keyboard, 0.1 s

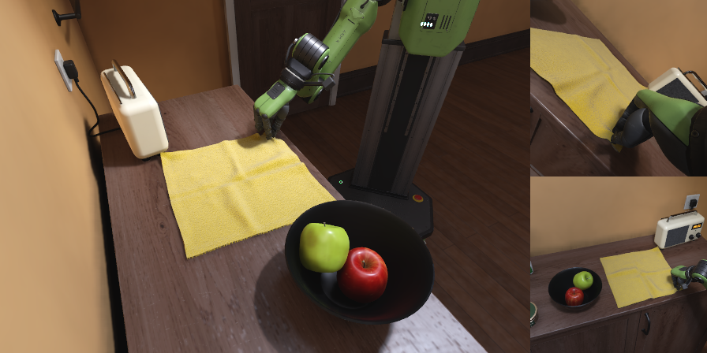R 2 467 692, -10 99 10, -84 -3 -55, 0, tips 14 37 125, 17 50 125, 6 44 70, -10 41 62. Camera 484, -1 66 75, 100 2 0

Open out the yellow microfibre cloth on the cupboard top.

> d1 r6 s1 middle 0 0 -2 ring 0 0 -2
